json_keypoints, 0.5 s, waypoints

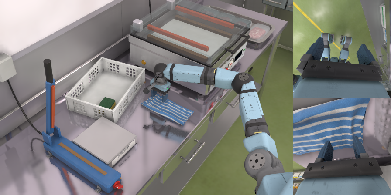R 335 -903 886, 2 -1 -100, 71 -70 2, 57. L 575 -14 1031, 0 0 -100, 0 -100 0, 94. Camera 609 420 2071, -11 -74 -66, -99 15 1
{"right": {"points": [332.9, -902.1, 1005.9, 307.7, -875.9, 885.3, 362.3, -929.8, 886.6]}, "left": {"points": [575.2, -14.1, 1150.8, 575.2, -71.1, 1030.8, 575.2, 42.9, 1030.8]}}

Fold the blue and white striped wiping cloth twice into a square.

{"right": {"points": [349.2, -915.0, 987.6, 325.5, -890.8, 866.7, 377.9, -942.6, 868.6]}, "left": {"points": [575.3, -14.0, 1150.7, 575.3, -70.9, 1030.6, 575.3, 43.1, 1030.7]}}
